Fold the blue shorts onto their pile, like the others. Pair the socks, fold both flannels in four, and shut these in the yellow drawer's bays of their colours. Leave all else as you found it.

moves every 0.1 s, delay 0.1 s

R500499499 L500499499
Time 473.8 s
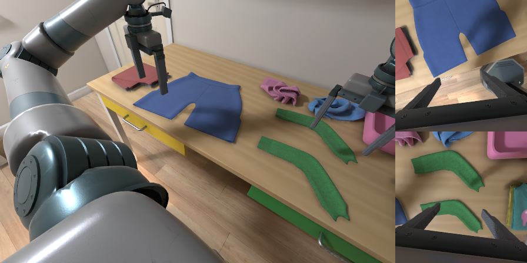C547 R602600331500600500568500427128e626566257 L460587383500600500568500427128e390557354 E547547

E490502
E466507
E432514
E400521
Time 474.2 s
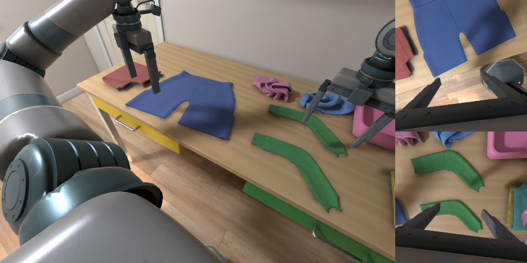C549 R589599343500600499577500436128e621565272 L442587377500600500577500436128e375556341 E540549

E379526
E374527
E386524
E413518
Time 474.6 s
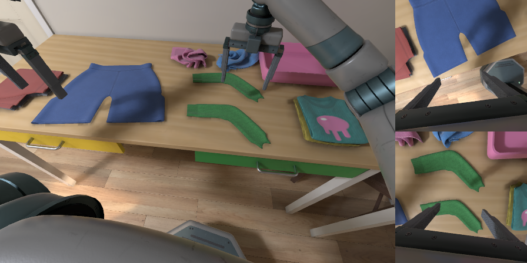C555 R521597374500600500598500482128e584563328 L377584331500600500598500482128e337554266 E510555

hold
hold
hold
hold
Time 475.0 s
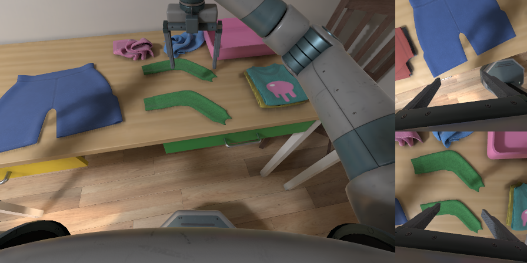C557 R495596375500600500600500500128e566563342 L361584308500600500600500500128e333553237 E500557

hold
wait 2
B500501500
B501505500
B502513500
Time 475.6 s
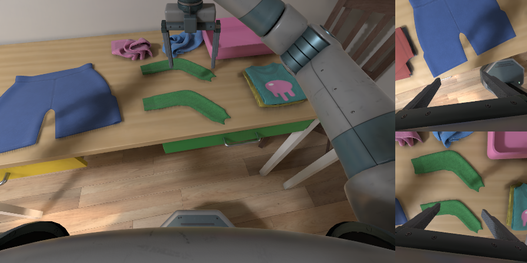C557 R495596375500600500600500500128e565563342 L361583308500600500600500500128e333553237 E500557

B503521500
B503529500
B504537500
B505544499
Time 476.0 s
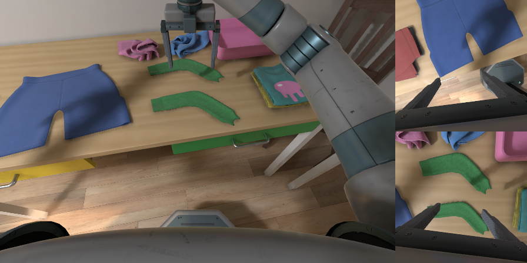C557 R495596375500600500600500500128e567563342 L361584308500600500600500500128e335553237 E500557

B506549499
L501499499 B507554500
B508559500
B508562500
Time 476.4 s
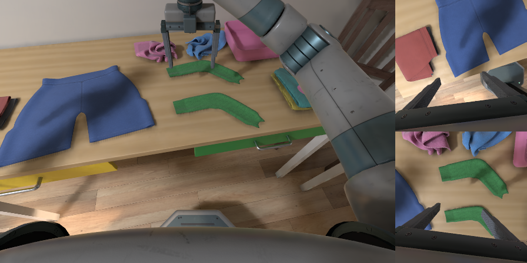C557 R495596376500600500600500500128e565563342 L361584308500600500600500500128e333553237 E500557

B508565500
B508567500
B508568499
B508567499
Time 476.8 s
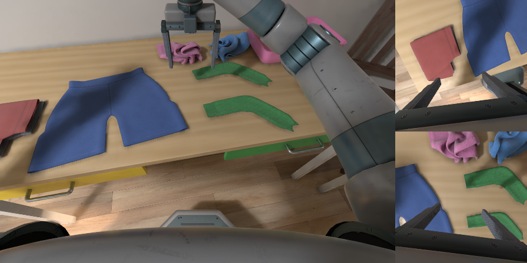C557 R495596375501600500600499500128e569563342 L361584308500600500600500500128e337553236 E500557

B508566500
B508563500
B508560499
B507556499
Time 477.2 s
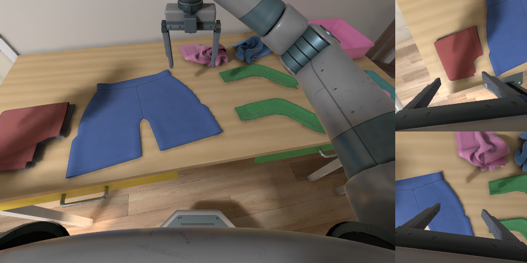C557 R496596375501600500600499500128e566563342 L361584308500600500600500500128e334553237 E500557

B506551500
B506545500
B505538500
B504531500
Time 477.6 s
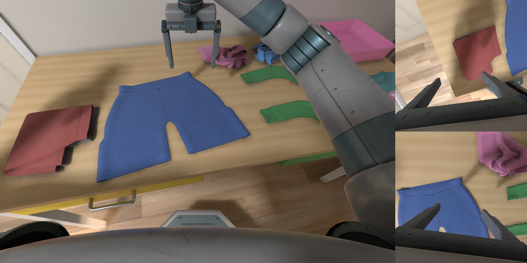C557 R496596375501600500600499500128e567563342 L362584308500600500600500500128e334553237 E500557

B503524500
B502516500
B501507500
hold
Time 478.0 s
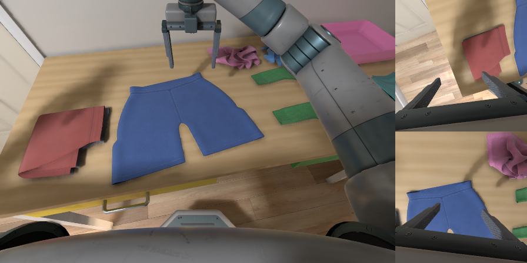C557 R496596375501600500600499500128e567563342 L362584308500600500600500500128e334553237 E500557

hold
hold
hold
hold
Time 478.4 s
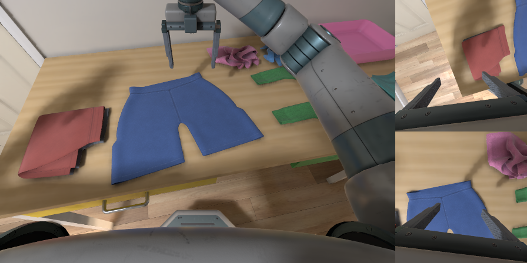C557 R495596375500600500600500500128e566563342 L361584308500600500600500500128e333553237 E500557

hold
hold
hold
L501499499
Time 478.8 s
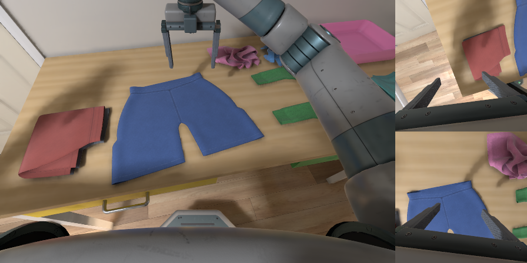C557 R495596375500600500600500500128e566563342 L361584308500600500600500500128e333553237 E500557

R500500499e499499500 Le500497499
Re499498499 L501500499e500495498
Re500496499 Le500492497
Re501495499 Le501489495
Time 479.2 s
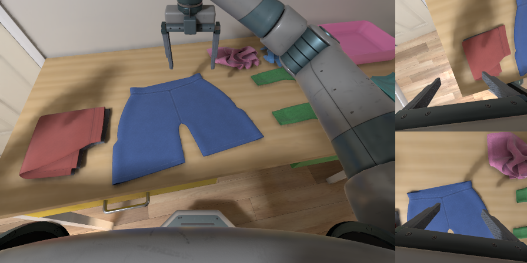C557 R495599375500600500600500500128e566565342 L361587308500600500600500500128e333555236 E500557

Re501494498 Le500488495
Re501493498 Le500486494
Re501491498 Le500485494
Re501492498 Le500484494
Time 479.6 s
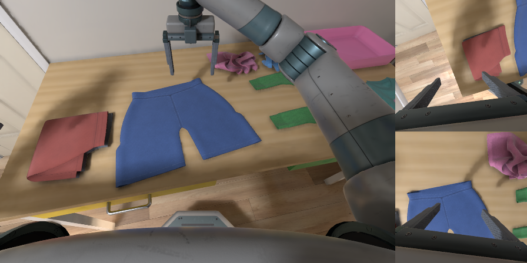C557 R495605375500600500600500500128e567568341 L361593308500600500600500500128e333556234 E500557

Re501492498 Le500485495
Re501492498 Le500485495
Re501492497 Le500486496
Re501491497 Le501483495
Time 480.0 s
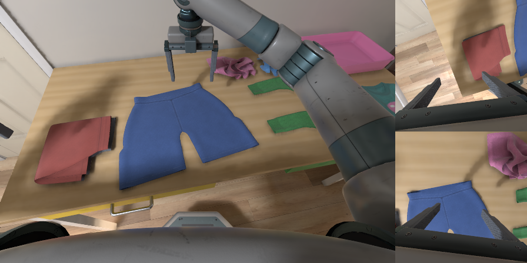C557 R495612375500600500600500500128e568572340 L361600308500600500600500500128e333558232 E500557

Re501490497 Le501481495
Re501490497 Le500480495
R501499499e500491497 L501498499e500481496
Re500492497 Le500485497
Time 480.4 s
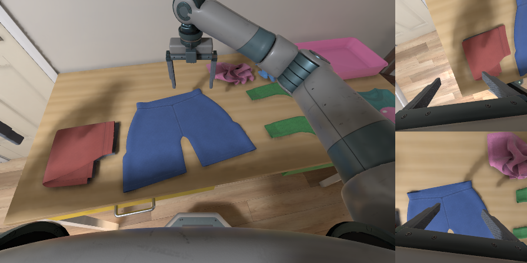C557 R495620375501600500600499500128e568577339 L361608308500600500600500500128e334560230 E500557

R501498499
L501498499
hold
hold
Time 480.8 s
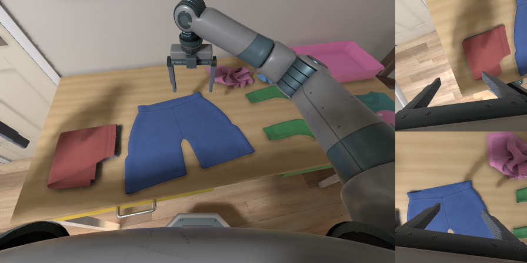C557 R495623375500600500600500500128e569579339 L361611308500600500600500500128e334561229 E500557

hold
hold
R496500491500499500496e499495501
R490501482500498500488e500490502
R483504470500496500500e499486503
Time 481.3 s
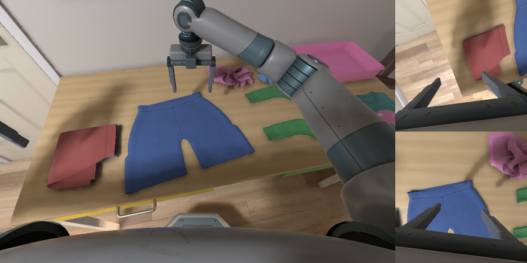C557 R493624372501600500600499501116e569577339 L361611308500600500600500500128e334561229 E500557

R478506461500495500492e497483504
R476507456500495500500e494480504
R475508454500495501492e490486503
R475508454499495501500e485496502
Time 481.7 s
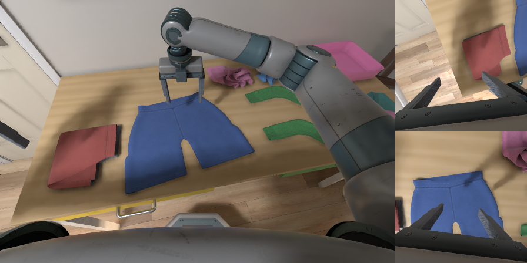C557 R485627359501600501600499507100e567572340 L361612308500600500600500500128e334561229 E500557

R475509453499495501492
R475507454499495500500
R475506454499495500492
R475505455499495500500
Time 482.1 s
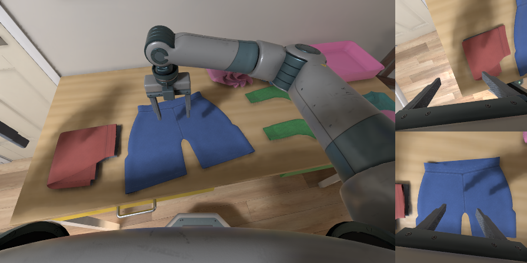C557 R476630343501600500599499513084e560573340 L361611308500600500600500500128e334561229 E500557

R475505455500495501492
R474506455500495501500e471503497
R475507455500495500492e470493499
R475508455499495500500e468492498
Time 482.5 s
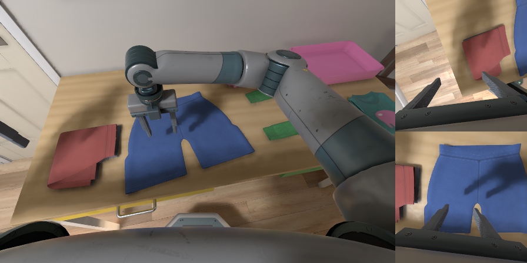C557 R467633327500600500598500519068e550575340 L361611308500600500600500500128e334561229 E500557

R476508455499494500493
R476508455499494500500
R477508455500495501492
R476508454500495501500
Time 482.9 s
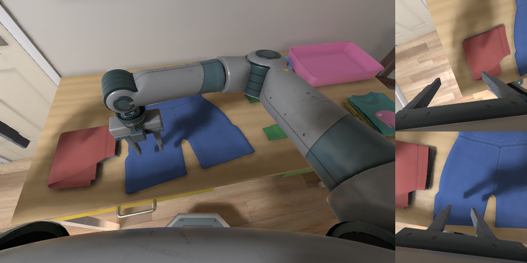C557 R458636312501600500597499526053e538576338 L361611308500600500600500500128e334561229 E500557

R476507454500495501494
R478505456500495500500
R481504462500496500497
R485503471500497500500
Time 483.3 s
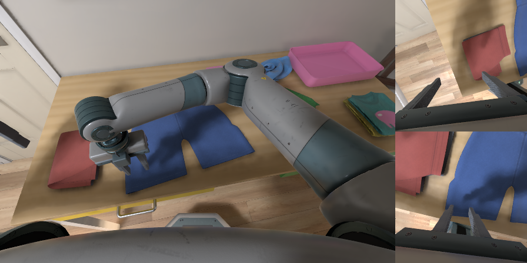C557 R449639295501600500595499532044e526579333 L361611308500600500600500500128e334561230 E500557

R490502479
R495501488
R498500494500499501500
hold
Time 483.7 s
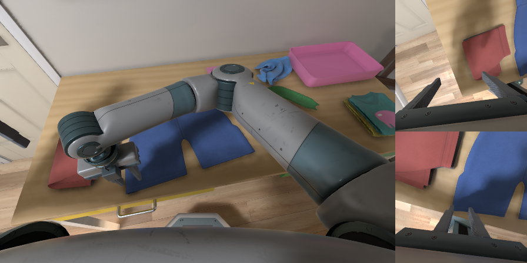C557 R447639291500600500595500533044e521580331 L362611308500600500600500500128e334561230 E500557

hold
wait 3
R502498498
hold
hold
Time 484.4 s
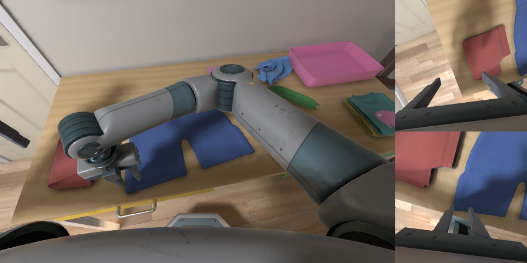C557 R447639291500600500594500533044e522580331 L362611308500600500600500500128e334561230 E500557

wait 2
L501499499
L501500499
L501501498500499500500
L500501498500498499500
L500502497500497499500
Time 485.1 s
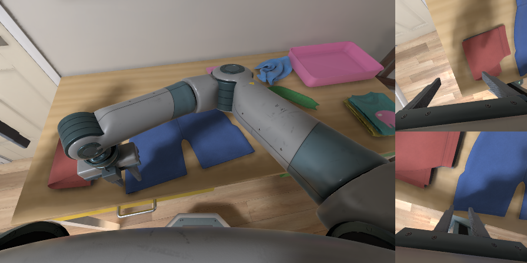C557 R447639291500600500594500533044e522580331 L361612308500600500600500501128e334561229 E500557

L500503497500497499500
L501505497499496499500e501507500
L501506497499496498500e501510499
L502507497499495498500e501511498
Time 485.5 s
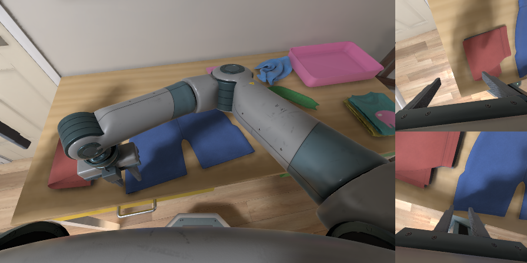C557 R447639291500600500594500533044e522580331 L361614307502600499600498505128e334564229 E500557

L502509496499495498500e501511497
L503509496499495498500e501512497
L503510496499494497500e502513498
L504512497499494497500e502515498
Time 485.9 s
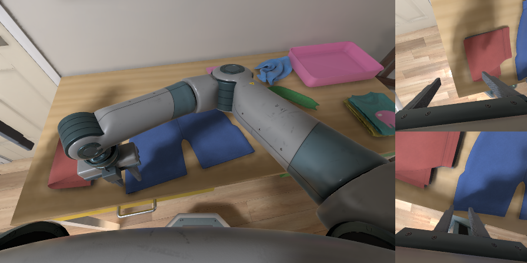C557 R447639291500600500594500533044e522580331 L362617306505600498599496511128e335567228 E500557

L506513498499493496500e503516499
L507514499499494496500e503518500
L509515500499493496500e504519502
L511517500499494496500e505521503
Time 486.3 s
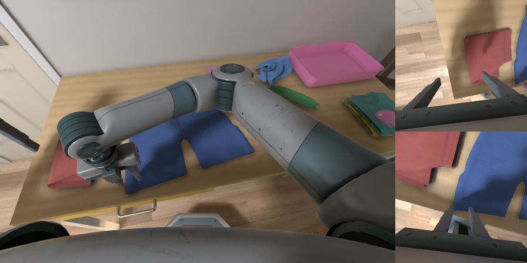C557 R447639291500600500594500533044e522580331 L363622306510599497598491519128e336573228 E500557

L513517502498494496500e505521505
L515517503498494495500e505522507
L517517504498494495500e506523509
L519518506498494495500e507525510
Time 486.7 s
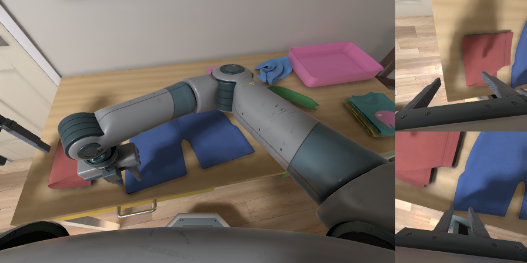C557 R447639291500600500594500533044e522580331 L368629307515599495595486527128e338581230 E500557

L521518508498495495500e508525513
L524518509498495495500e508525515
L526517511498496495500e509525518
L528516513498497495500e509525520
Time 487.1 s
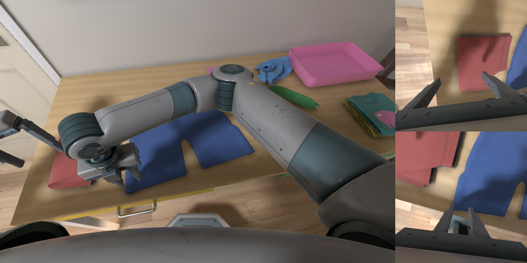C557 R447639291500600500594500533044e522580331 L375636310522597493592482533128e341590235 E500557

L530514515498497495500e510524523
L532513516498498495500e511522526
L534512517498499496500e512521528
L535510518498499497500e513519530
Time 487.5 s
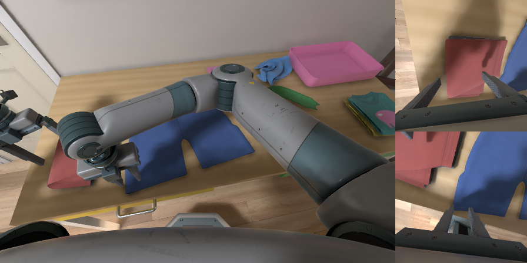C557 R447639291500600500594500533044e521579331 L385641315527596491590478537128e344597244 E500557

L536509519498500497500e513517532
L538510520498501497500e514517533
L540510522499501496500e515516533
L542510523499501496500e516515533
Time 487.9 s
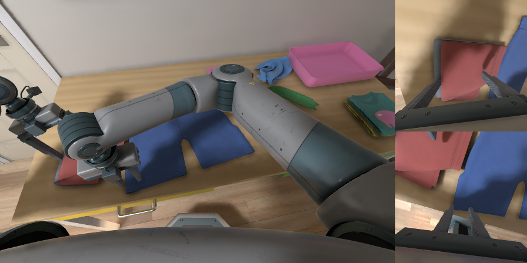C557 R447639291500600500594500533044e521580332 L396643322527595486590480538128e348602258 E500557

L542510523500502495500e516512532
L542509524501502495500e516510531
L541508525501502496500e516507530
L541507526502502496500e516505530
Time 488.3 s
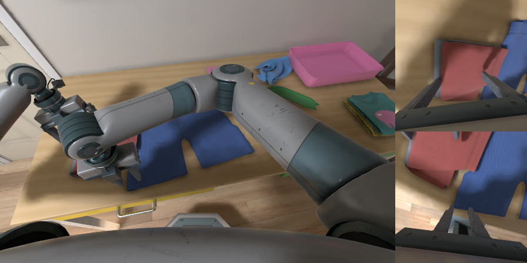C557 R447639291500600500594500533044e521580332 L408643330525595483591483537128e354604273 E500557

L539505527503502497500e516502530
L537504528503502497500e515499530
L535502529504501498500e515496530
L532500530504501499500e515493530
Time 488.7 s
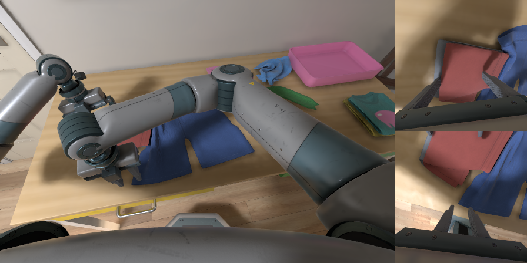C557 R447639291500600500594500533044e521580331 L420644340522596482593485535128e361602286 E500557

L530498530505501501500e515491530
L527496529504500502500e515489530
L525493528505500503500e516487530
L522491527504500504500e515485529
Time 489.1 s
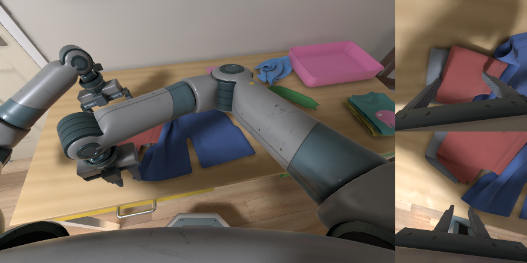C557 R447639291500600500594500533044e521579331 L430643350519597486593487533128e367598297 E500557

L520490526504500505500e515483528
L517490525504500505500e515482527
L515490523505500505500e514482524
L513490521505500505500e513482522
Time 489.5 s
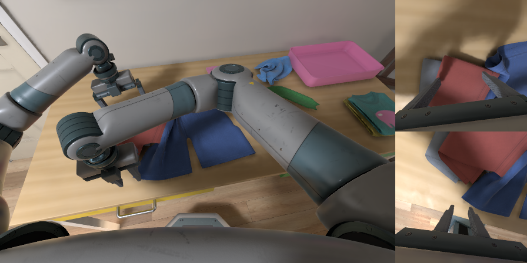C557 R447639291500600500594500533044e521579331 L437640361512599491594491533128e372592307 E500557

L512490519504500505500e513483520
L511490518504500505500e513484519
L509491516504500505500e512485517
L508491514504500505500e510486515
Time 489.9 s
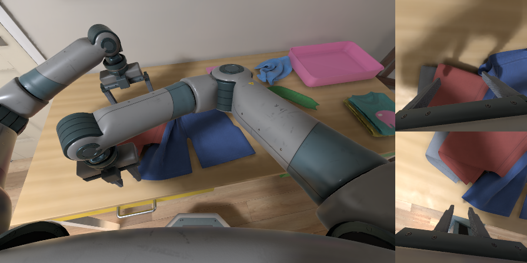C557 R447639291500600500594500533044e521580331 L441637367507600495594495532128e376586314 E500557

L506491512503499504500e509487513
L505492511503499503500e508488511
L504493509502500503500e507491508
L503495506502500502500e506493507
